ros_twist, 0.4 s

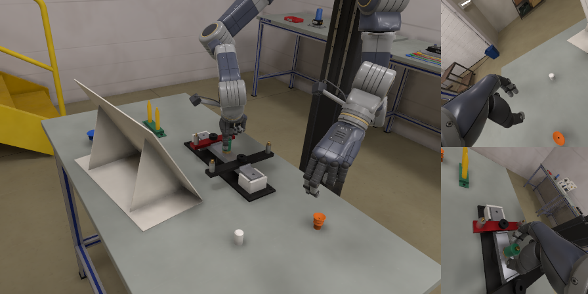R 382 -3 89, 0 0 -100, -65 -76 0, 36, tips 15 21 124, 24 72 125, 7 72 126, -10 40 66, -21 39 60. L 421 399 195, 0 0 -100, -97 -24 0, 44, tips 15 -17 124, 23 -76 126, 6 -76 125, -10 -40 66, -21 -39 59. Base. Camera 962 792 635, -50 -71 -50, -83 55 5

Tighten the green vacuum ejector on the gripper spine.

right_twist: {linear: {x: -0.008, y: -0.001, z: 0.000}, angular: {x: 0.02, y: 0.00, z: -0.08}}
right_gripper: {position: 0.022}
right_thumb: {thumb_x: 0.000, thumb_y: 0.017, thumb_z: 0.000}
right_index: {index_x: 0.000, index_y: -0.019, index_z: 0.000}
right_middle: {middle_x: 0.000, middle_y: -0.025, middle_z: 0.000}
right_ring: {ring_x: 0.000, ring_y: 0.000, ring_z: 0.000}
right_little: {little_x: 0.000, little_y: 0.000, little_z: 0.000}
left_twist: {linear: {x: 0.000, y: 0.000, z: 0.000}, angular: {x: 0.00, y: 0.00, z: 0.00}}
left_gripper: {position: 0.045}
left_thumb: {thumb_x: 0.000, thumb_y: 0.000, thumb_z: 0.000}
left_index: {index_x: 0.000, index_y: 0.000, index_z: 0.000}
left_middle: {middle_x: 0.000, middle_y: 0.000, middle_z: 0.000}
left_ring: {ring_x: 0.000, ring_y: 0.000, ring_z: 0.000}
left_little: {little_x: 0.000, little_y: 0.000, little_z: 0.000}
cmd_vel: {linear: {x: 0.000, y: 0.000}, angular: {z: 0.000}}
